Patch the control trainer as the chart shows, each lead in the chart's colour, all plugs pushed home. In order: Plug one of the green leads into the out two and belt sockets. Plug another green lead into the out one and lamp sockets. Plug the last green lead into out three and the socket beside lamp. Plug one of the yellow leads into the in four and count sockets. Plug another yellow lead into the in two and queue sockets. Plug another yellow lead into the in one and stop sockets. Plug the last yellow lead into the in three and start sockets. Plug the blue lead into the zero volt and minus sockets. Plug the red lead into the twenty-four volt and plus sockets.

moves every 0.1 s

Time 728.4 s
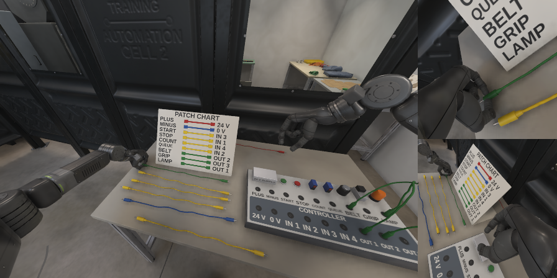C537 R562570336472594481448502585013t515527624i515567625m506544574r490541566l479539560e630552265 L408647380500600500477500403001t518466606i519444608m507456565r490459559l479460553e387581282 E500534

R500499499500501500500 L500491499t502486492i503514491m500499499r500499499l500499499
R499498498501498500500 L500487499t502485492i503515491r500499498
L499483499m500499498l500499499
L500480499t501485492r500499498l500500499
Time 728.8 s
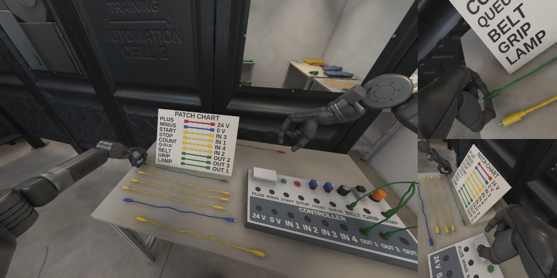C537 R562570336472594481447502585017t515525624i515569625m506544574r490541566l479539560e630552265 L408642380500600501477500403001t518465606i519444608m507455563r490458557l478458552e386579282 E500534

R500499499 L502478496
L505477493
L507472490
L509467488501500500500
